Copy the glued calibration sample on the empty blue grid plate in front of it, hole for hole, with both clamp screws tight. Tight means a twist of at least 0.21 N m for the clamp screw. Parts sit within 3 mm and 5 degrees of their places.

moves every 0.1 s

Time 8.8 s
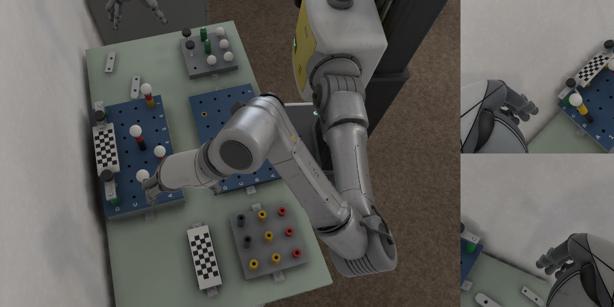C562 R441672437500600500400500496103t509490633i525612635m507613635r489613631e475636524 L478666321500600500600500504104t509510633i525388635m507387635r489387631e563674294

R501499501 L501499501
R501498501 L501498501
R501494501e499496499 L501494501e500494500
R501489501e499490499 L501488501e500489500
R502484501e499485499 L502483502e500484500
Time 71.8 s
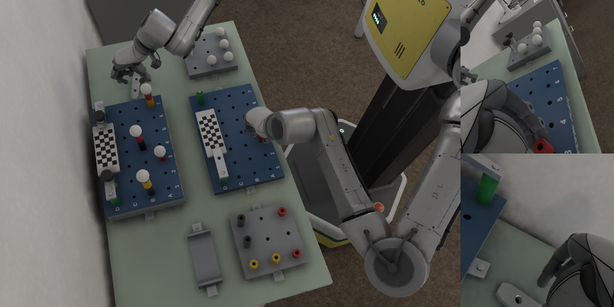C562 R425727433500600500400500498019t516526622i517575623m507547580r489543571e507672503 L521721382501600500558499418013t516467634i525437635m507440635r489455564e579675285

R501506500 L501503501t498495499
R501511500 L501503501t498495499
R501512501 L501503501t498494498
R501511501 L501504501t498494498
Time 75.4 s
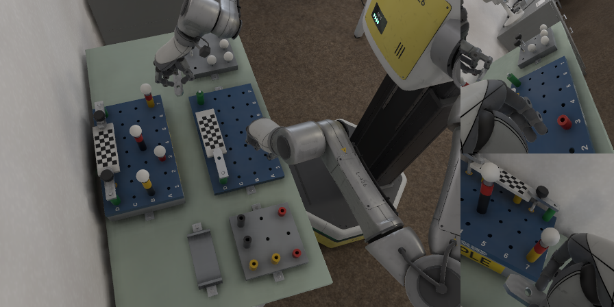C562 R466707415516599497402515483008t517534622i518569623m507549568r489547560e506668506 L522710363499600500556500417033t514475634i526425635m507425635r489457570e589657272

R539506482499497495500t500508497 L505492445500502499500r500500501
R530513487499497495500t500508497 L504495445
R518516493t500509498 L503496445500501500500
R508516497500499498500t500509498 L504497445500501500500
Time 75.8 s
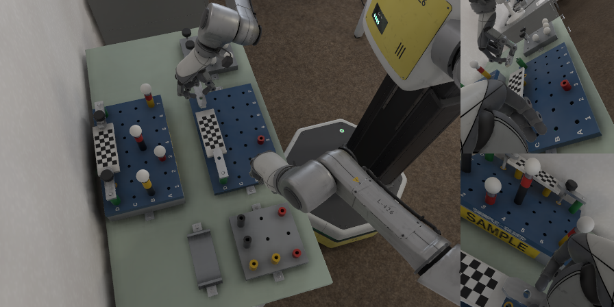C562 R479712409521598497404520480008t517534622i518569623m507549568r489547560e507673503 L524708339500600500554501416032t515473634i526425635m507425635r489457571e604638264

R502509500t500509497 L504498446
R501503501t500508497 L504499445500502499500
Rt500508497 L505501446
Rt500508497 L504502448499502500500
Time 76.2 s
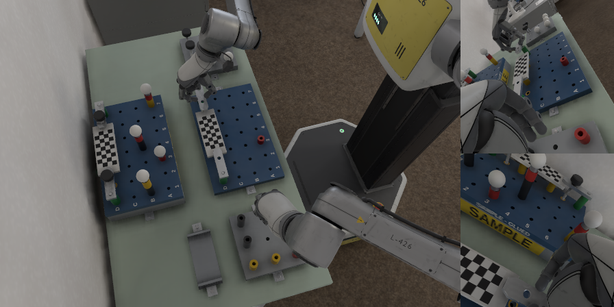C562 R479714408522597497404521479008t517535623i518569623m507549568r489547560e508674503 L526708314500600501552501415032t515473634i526425635m507425635r489457571e614628263

Rt500508497 L504506455
Rt500508497 L503511463
Rt500508497 L502514478499501499500e496507499
Rt500509497 L501515491e494507499
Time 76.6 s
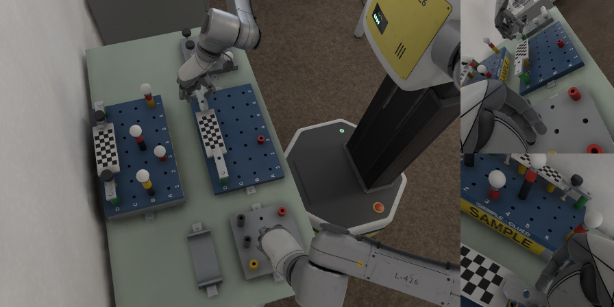C562 R479714408522597497404521479008t517535623i518569623m507549568r489547560e508674503 L527713298500600501551501414032t515473634i526425635m507425635r489457571e617628263

Rt500509497 L501509499
Rt500508497 L501503501
Rt500508497
Rt500509497
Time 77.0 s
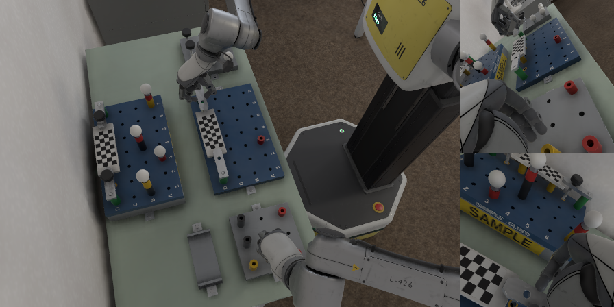C562 R479714408522597497404521479008t517535623i518569623m507549568r489547560e508674503 L527715297500600500550500414032t515473634i526425635m507425635r489457571e616629263

Rt500509497
Rt500509497
Rt500509497 L501498502
R500500502t500509497
Rt500509497
R501499502t499509497
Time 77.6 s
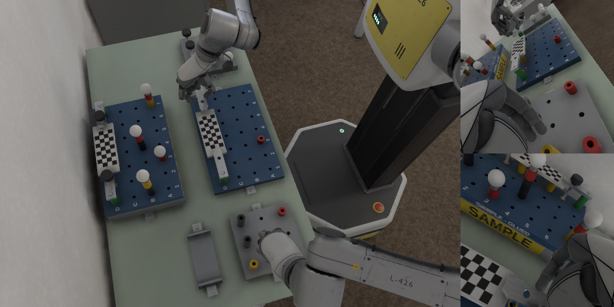C562 R479714408522597497404521479007t517535623i518569623m507549568r489547560e508674503 L527715298500600500550500414032t515473634i526425635m507425635r489457571e616629263

Rt499509497
Rt499509497
R501499501501500500500t499509497 L500501502
R501499502503500500500t499509497 L500504502
R501500502504500500500t499509497 L500509501t500497500i500503500m500503500
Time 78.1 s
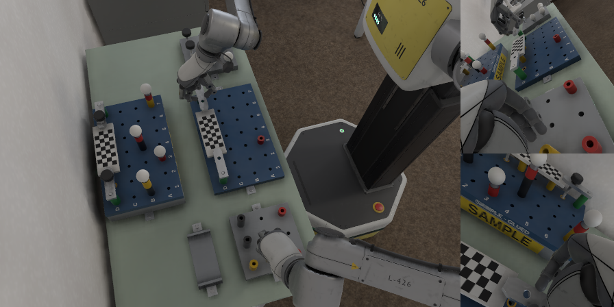C562 R479714409522597499404522480007t517535623i518569623m507549568r489547560e508674502 L527716298500600500550500414032t515473634i526425635m507425635r489457571e615630263

R501501501t499509497 L500513501t501495500i500505500m500505500
R501502500t499509497 L500514501i500505500
R501504501t499509497 L501510501t501496500i500505500m500505500
R501504502t499509497 L501506501t501496500i500505500m500505500
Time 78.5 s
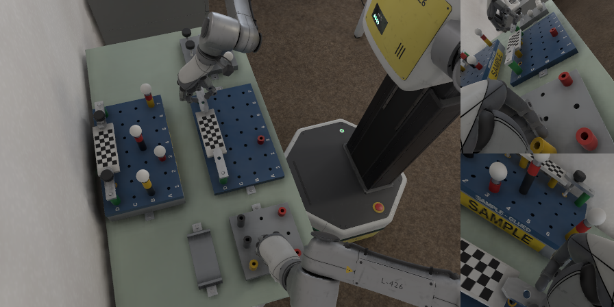C562 R479716409522597501405522480007t517535623i518569623m507549568r489547560e507674501 L527722298500600500550500414021t516468634i526431635m507431635r489457571e614633263

R501504502t499509497 Li500505500m500505500
R501504501t499509497 Lt501496500i500505500m500505500
R501503501t499509497 Lt500501500i500505500m500505500
R500502501t499509496i501493498 Lt500498500i500501500m500501500
